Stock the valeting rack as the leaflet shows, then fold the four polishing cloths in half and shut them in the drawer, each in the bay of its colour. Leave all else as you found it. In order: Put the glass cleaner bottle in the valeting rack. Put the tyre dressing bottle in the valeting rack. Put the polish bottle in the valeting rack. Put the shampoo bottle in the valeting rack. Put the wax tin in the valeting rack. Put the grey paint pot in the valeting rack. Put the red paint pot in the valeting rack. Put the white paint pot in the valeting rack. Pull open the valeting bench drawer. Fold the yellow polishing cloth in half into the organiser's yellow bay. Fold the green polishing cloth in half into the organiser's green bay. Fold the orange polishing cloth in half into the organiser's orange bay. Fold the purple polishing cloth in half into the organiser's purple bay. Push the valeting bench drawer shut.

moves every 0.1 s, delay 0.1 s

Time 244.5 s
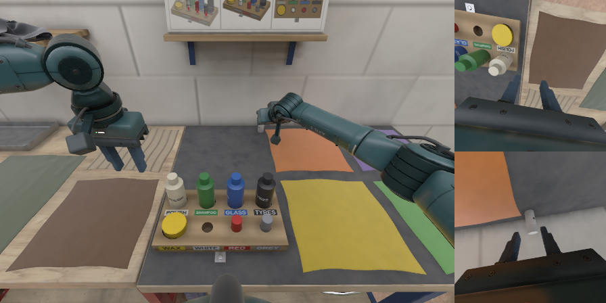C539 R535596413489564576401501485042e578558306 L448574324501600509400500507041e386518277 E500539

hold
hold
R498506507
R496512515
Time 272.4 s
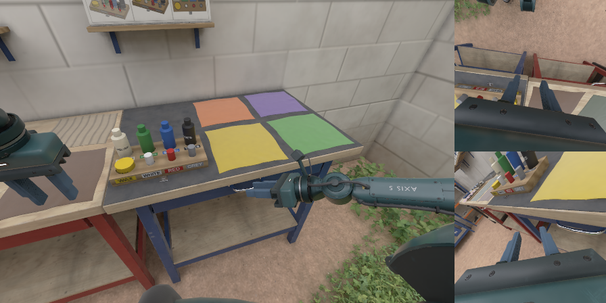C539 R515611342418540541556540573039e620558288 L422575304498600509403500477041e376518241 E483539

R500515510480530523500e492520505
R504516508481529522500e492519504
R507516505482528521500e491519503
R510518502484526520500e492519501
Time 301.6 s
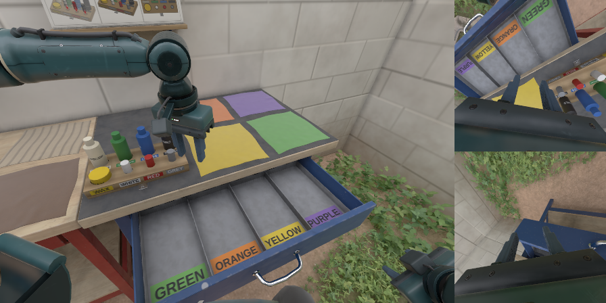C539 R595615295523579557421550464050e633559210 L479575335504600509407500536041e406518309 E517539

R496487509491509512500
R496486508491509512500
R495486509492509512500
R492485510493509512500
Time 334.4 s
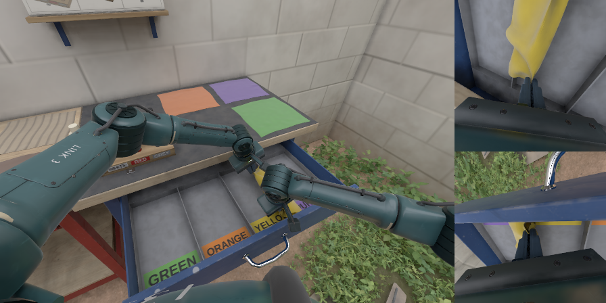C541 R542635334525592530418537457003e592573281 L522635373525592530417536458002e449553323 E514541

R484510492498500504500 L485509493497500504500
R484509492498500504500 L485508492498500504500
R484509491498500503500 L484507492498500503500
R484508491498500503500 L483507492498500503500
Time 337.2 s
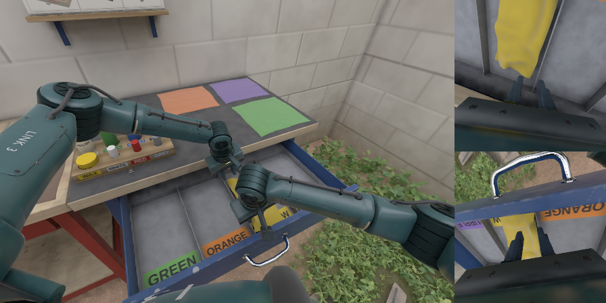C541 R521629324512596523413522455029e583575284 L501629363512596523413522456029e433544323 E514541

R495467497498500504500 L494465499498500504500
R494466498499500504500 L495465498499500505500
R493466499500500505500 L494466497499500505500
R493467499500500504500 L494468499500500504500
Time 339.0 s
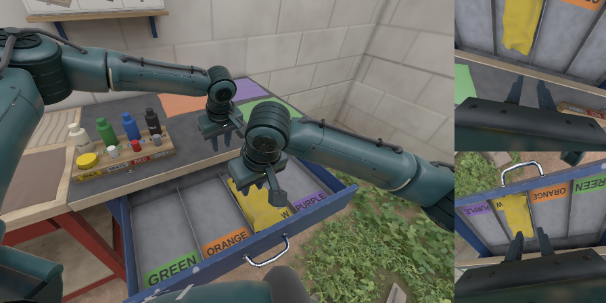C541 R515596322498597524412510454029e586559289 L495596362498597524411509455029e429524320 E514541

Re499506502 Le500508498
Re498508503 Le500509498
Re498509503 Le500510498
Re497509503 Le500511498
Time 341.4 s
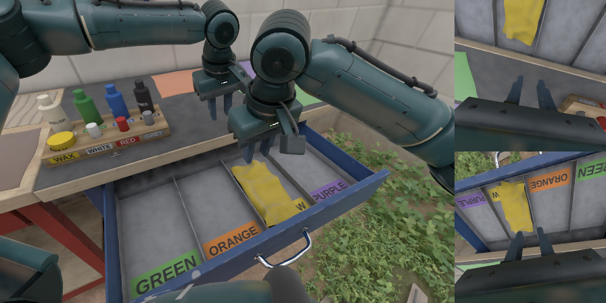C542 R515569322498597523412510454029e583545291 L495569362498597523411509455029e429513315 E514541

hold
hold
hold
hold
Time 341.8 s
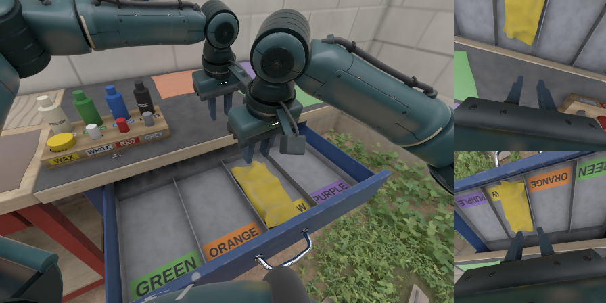C541 R515569322498597523412510454029e583545292 L495569362498597524411509455029e429513316 E514541

hold
L504500505502504501500
L508501511504508501500
L513502517505511502500
L515502521507513503500
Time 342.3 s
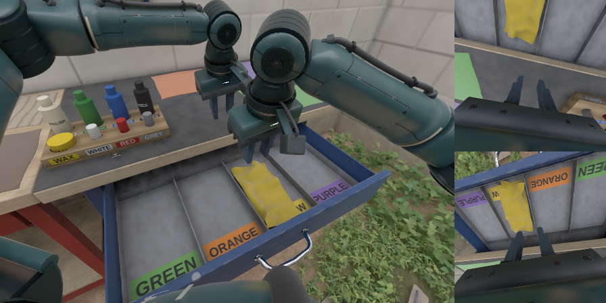C541 R515569322498597523412510454029e583545292 L496569364499596526409510460029e430513317 E514541

L517501522508515503500
L518500522508515502500
L519500522507515502500
L518501521507515503500
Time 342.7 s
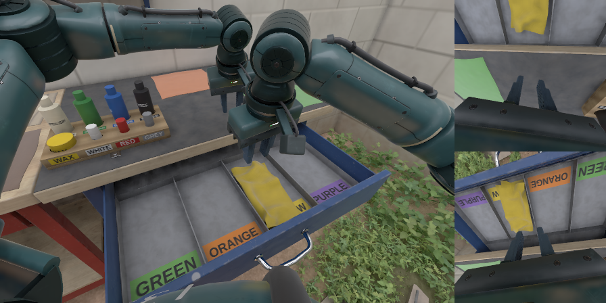C541 R515569322498597523412510454029e583545293 L504570375502593537402509484029e439516319 E514541

L517500521508515503500e514502502
L517500522508515502500e514502502
L517500521508515502500
L517501520507515502500
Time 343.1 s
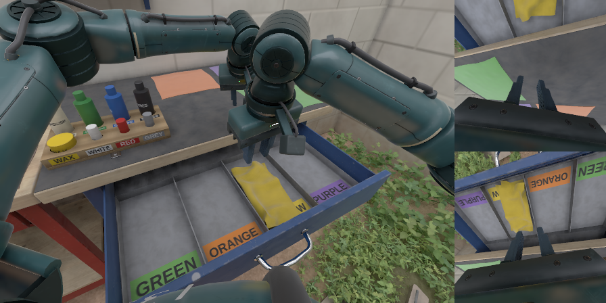C541 R515569322498597523412510454029e583545293 L511570384507589545400505504029e443517320 E514541

L518502522507515501500
L520506524508514501500
L521511525508514499500
L521515527507515498500
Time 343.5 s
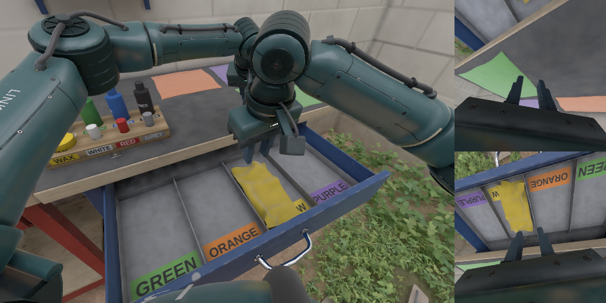C541 R515569322498597523412510454029e583545292 L519571393515584552404501527029e450522321 E514541

L521517530506516497500
L522518530506515497500
L518515523505512497500
L512510515504508498500
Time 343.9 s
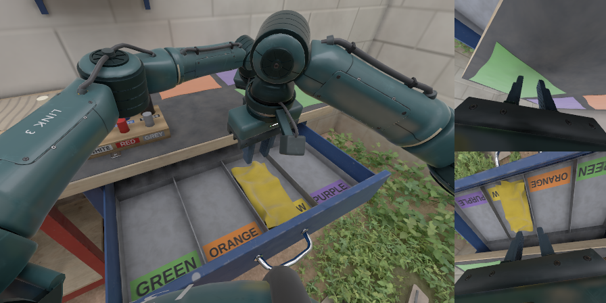C541 R515569322498597523412510454029e583545292 L528578406530578554412501548029e459533323 E514541

L506504508
L502501502501501499500
L500500500
hold
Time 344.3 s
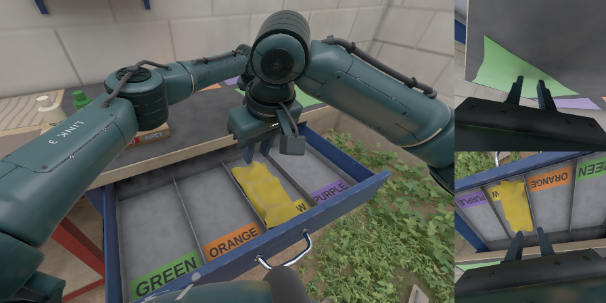C541 R515569322498597523412510454029e583545292 L531581410536576554416500554029e464537322 E514541

hold
L501502501
L502505501
L503506501
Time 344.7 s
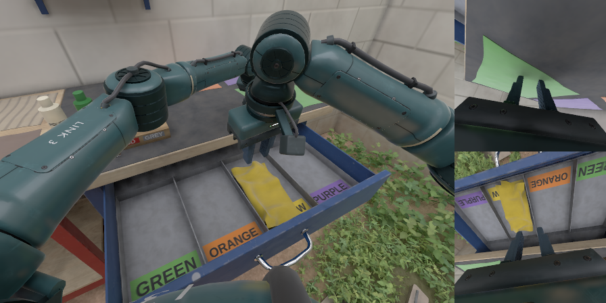C541 R515569322498597523412510454029e583545292 L532581410536576555416501554029e464537322 E514541

L502504501
L501503501
L500503500500500500497
L496503498499500501490
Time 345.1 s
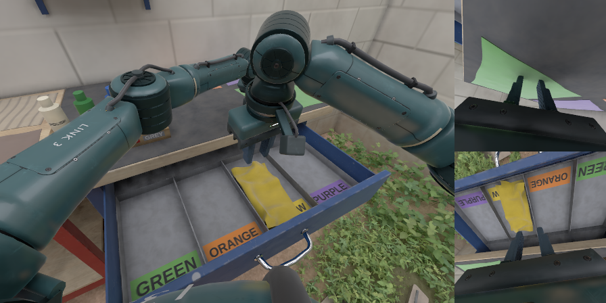C541 R515569322498597523412510454029e583545293 L532582410536576555416500554029e466539322 E514541

L493503495
L489503490498500501509e478492504
L484502488
L482502489497500501500
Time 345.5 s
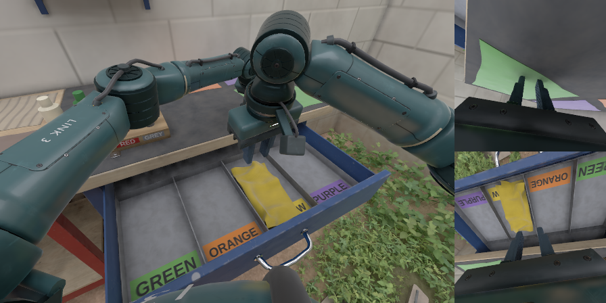C541 R515569322498597523412510454029e583545293 L528582407535576554416500554028e457535323 E514541

L483503489497500502500
L483503490497500502500
L483503490
L482503490497500502500
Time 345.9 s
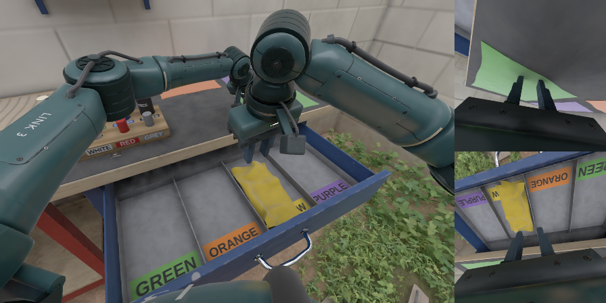C541 R515569322498597523412510454029e583545293 L522582403534578552416500555028e450534324 E514541

L482503490
L482502490497499502500
L482502490
L483502489497500502500
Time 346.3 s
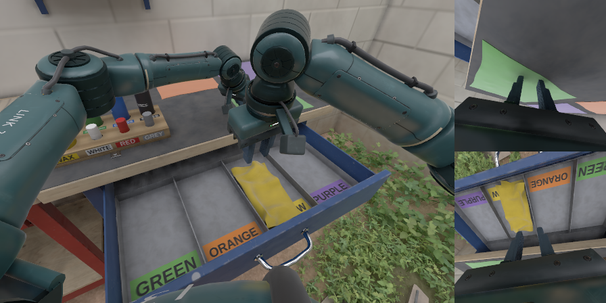C541 R515569322498597523412510454029e583545293 L516582399533580550416500554028e442532323 E514541

L485502489e484493497
L488502492498500501500
L491502494
L495502497
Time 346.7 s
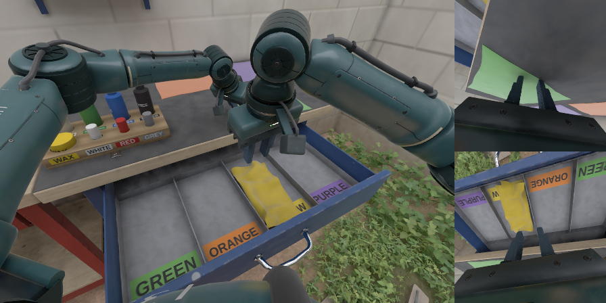C541 R515569322498597523412510454029e583545293 L510582396532581549416500554028e435530322 E514541

L497502499
L498502500499500501500
hold
hold
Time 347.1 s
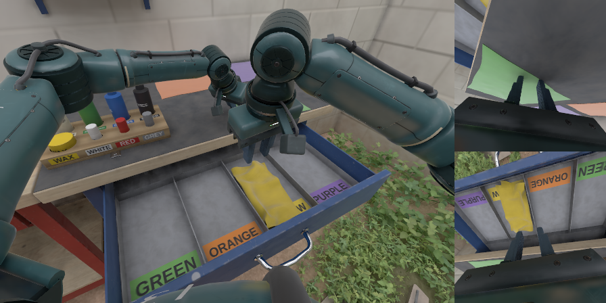C541 R515569322498597523412510454029e583545293 L510582395532582548416500555028e434529322 E514541

L500496501499499501527
L503490505
L515489519502500499500
L526494532503500498500
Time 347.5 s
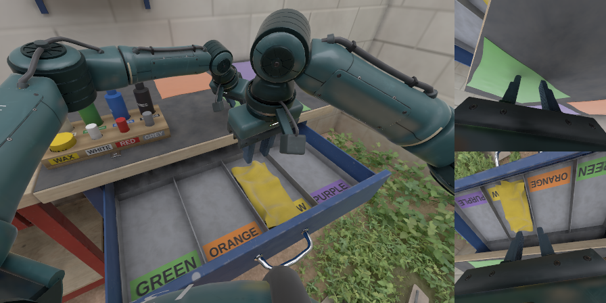C541 R515569322498597523412510454029e583545293 L511580397531582548416500554043e436529322 E514541

L530500536504500497500
L526503533504500497500
L516506521
L508508509
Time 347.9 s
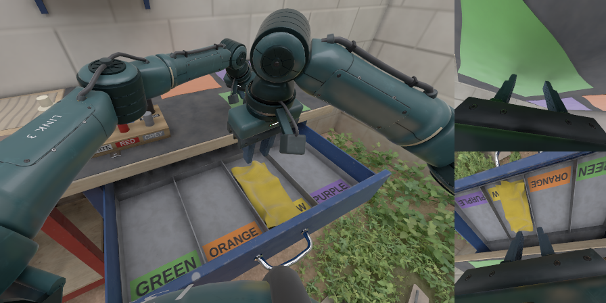C541 R515569322498597523412510454029e583545292 L522580411534579551416501554055e455535323 E514541

L503507503
L502506501501500500500
L501503500
L500503499
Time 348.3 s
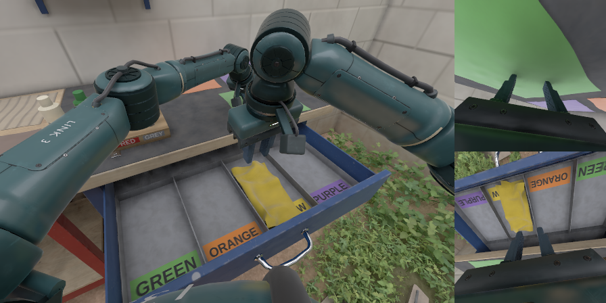C541 R515569322498597523412510454029e583545293 L523582412534578552416500554055e460538323 E514541

L498503497
L494503494498500501500
L489503492
L485502491497499502500e480493501
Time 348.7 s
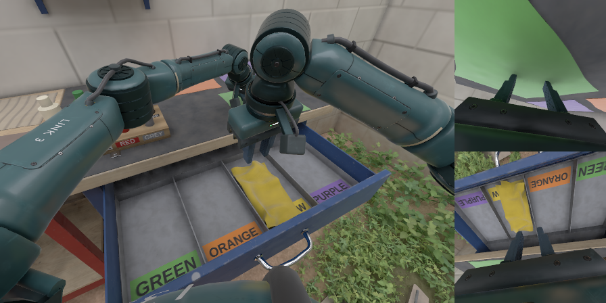C541 R515569322498597523412510454029e583545293 L522582411534578552416500554055e457537323 E514541

L482502490497499502500e478491501
L483503490497499502500e481492501
L483503490497500502500
L483503489496500502500
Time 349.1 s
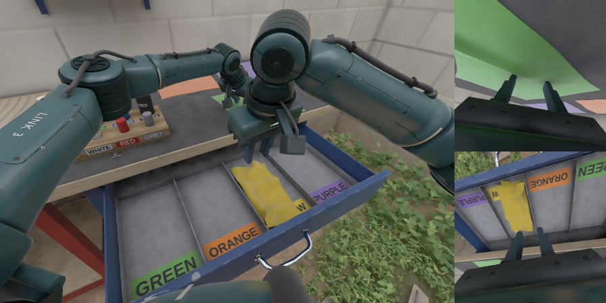C541 R515569322498597523412510454029e583545293 L515582407532580550415500553055e449534324 E514541

L482503489496499502500
L482503490497499502500
L482503490497499502500
L481503491497499502500
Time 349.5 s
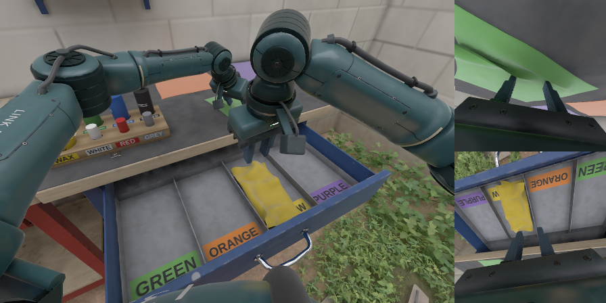C541 R515569322498597523412510454029e583545293 L508582402530583547415500553055e440532323 E514541

L482503490497499502500
L483502490497499502500
L486502492497500502500
L489503494
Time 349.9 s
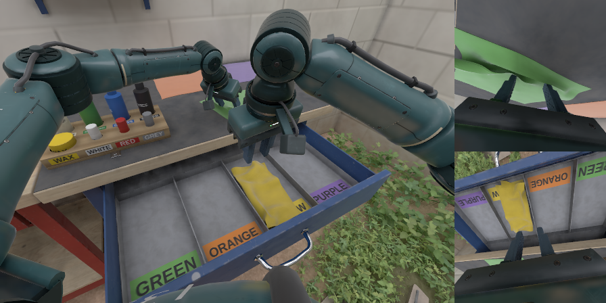C541 R515569322498597523412510454029e583545293 L501582398528585545415500552055e433530322 E514541

hold
hold
hold
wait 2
L499499500498500501500
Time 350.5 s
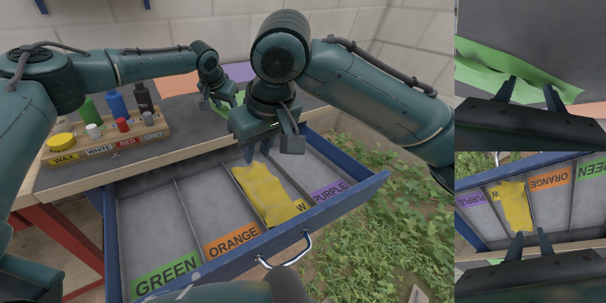C541 R515569322498597523412510454029e583545293 L500582397528585544415500552055e430530321 E514541

L499495500
L501490500499501501500
L502488500499502501500
L502492500
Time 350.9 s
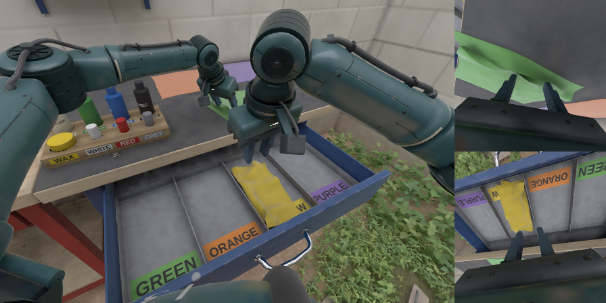C541 R515569322498597523412510454029e583545293 L500580397527587542415500553055e431529321 E514541

hold
hold
hold
L499498499499503500540
L499496498498506501540
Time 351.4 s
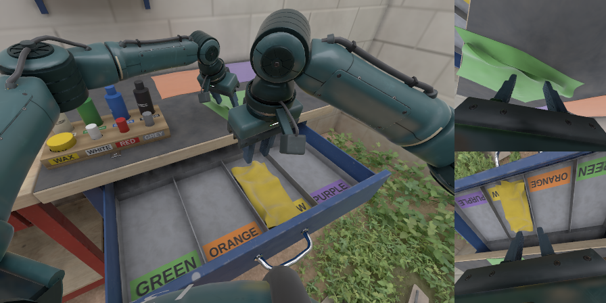C541 R515569322498597523412510454029e583545293 L500579397527587542416500554055e432529322 E514541

L499495497498507502540
L501496496498507502540
L500496496498507502535
L499498497498508502500e503496500
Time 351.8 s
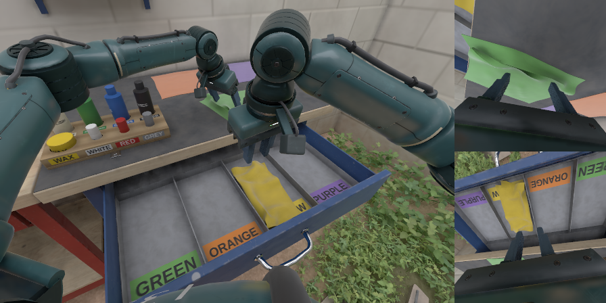C541 R515569322498597523412510454029e583545293 L500577396529589536421500562084e433529322 E514541

L499500497498508502500
L500503496498507502500
L498506495497507502500
L497507495497507502500
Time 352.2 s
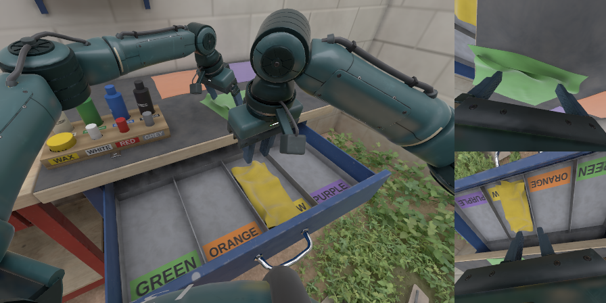C541 R515569322498597523412510454029e583545293 L500577394530590530429500570110e433528322 E514541

L498506496498506502500
L499504498499504502500
hold
hold
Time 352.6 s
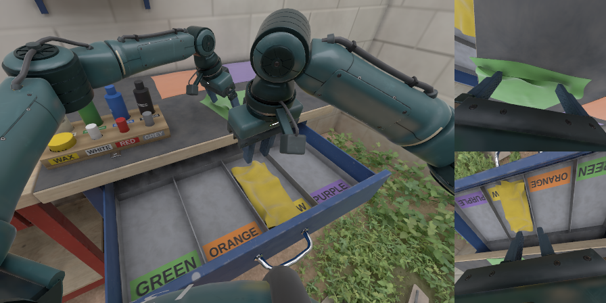C541 R515569322498597523412510454029e583545292 L499579393529592525435500576110e434529322 E514541

hold
L501505500
L502509500
L501510500
L500507500
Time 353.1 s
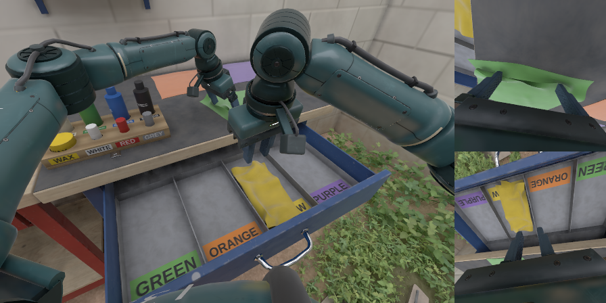C541 R515569322498597523412510454029e583545293 L499581393529592525435500576110e434530322 E514541

L499506501
L500505501
L500505501
L499505500
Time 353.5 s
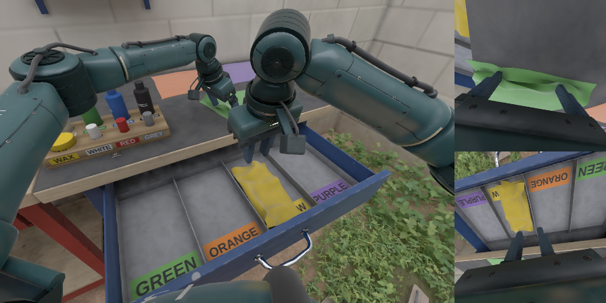C541 R515569322498597524412510454029e583545293 L500583393530592525435500576110e434531323 E514541

L496504498499501501500
L492504495499502502500
L486504492498503503500
L482504491497504503500
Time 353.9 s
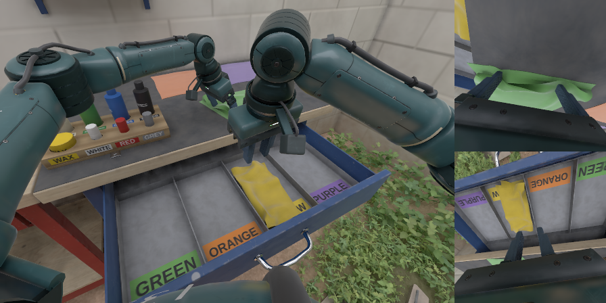C541 R515569322498597523412510454029e583545293 L498583392529592524437500578110e433531322 E514541

L481504491497504503500
L481504491497503503500
L480504491497503503500
L481504491497503503500
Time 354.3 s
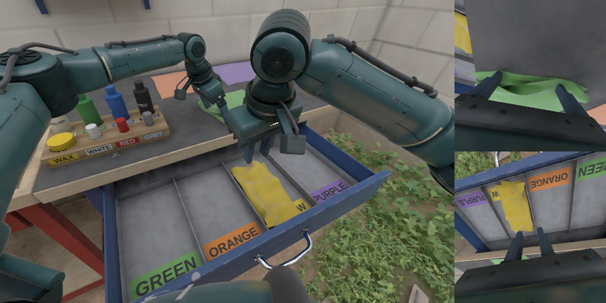C541 R515569322498597523412510454029e583545293 L491583388527594520442500581110e427531321 E514541

L481504491497503504500
L481504492497503504500
L481504492497504503500e489497496
L481504492497504503500
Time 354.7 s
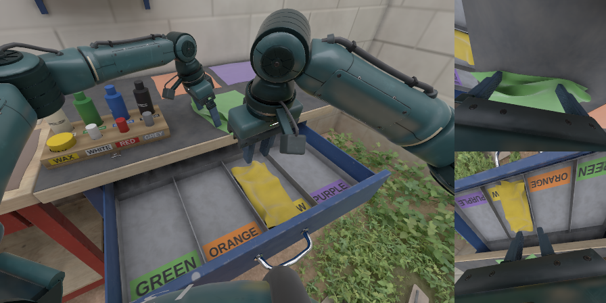C541 R515569322498597523412510454029e583545293 L484583385525596516446500584110e422531319 E514541

L483504493497502503500
L487504495498501502500
L492503497
L496503498498500501500
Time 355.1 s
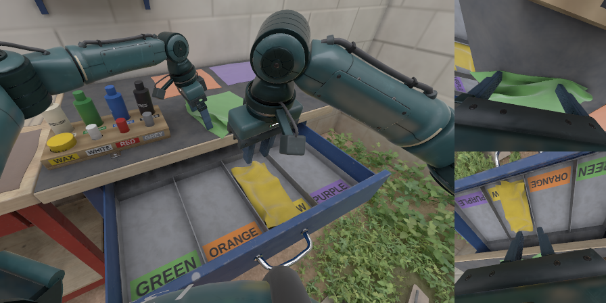C541 R515569322498597523412510454029e583545293 L479583382523596514450499586110e418530318 E514541

hold
hold
hold
hold
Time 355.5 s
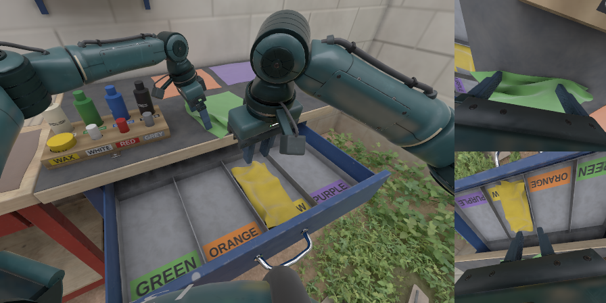C541 R515569322498597523412510454029e583545293 L479583382522597513450500587110e418530318 E514541

hold
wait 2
L495504498499500501500
L492504496498501502500
L489504494498501503500
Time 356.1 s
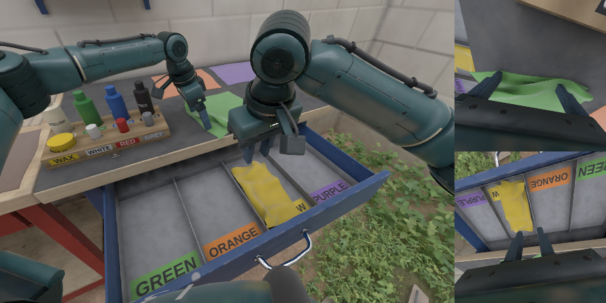C541 R515569322498597523412510454029e583545293 L478583382522597513451499587110e418530317 E514541

L488504492498501503500
L486504491497502503500
L486504491497502503500
L488504493498501503500
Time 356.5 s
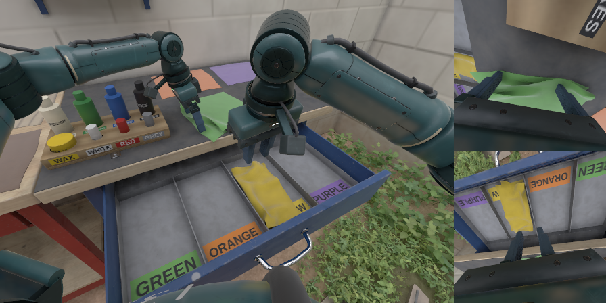C541 R515569322498597523412510454029e583545293 L474583379519598510453500588110e415530316 E514541

L491503495498501502500
L494496498498499502500
L497488501499497501500
L501481503500495500500
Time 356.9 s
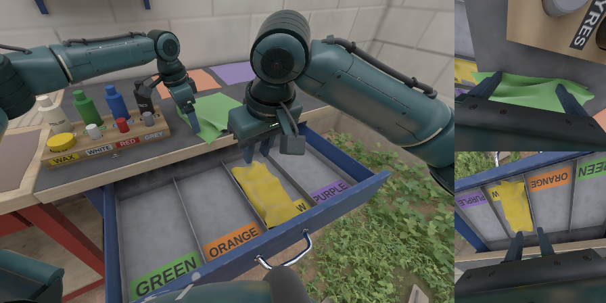C541 R515569322498597523412510454029e583545292 L471582377516598509453500588110e413529315 E514541

L503480504500494499500
L502487503
L501495501500498500500
hold
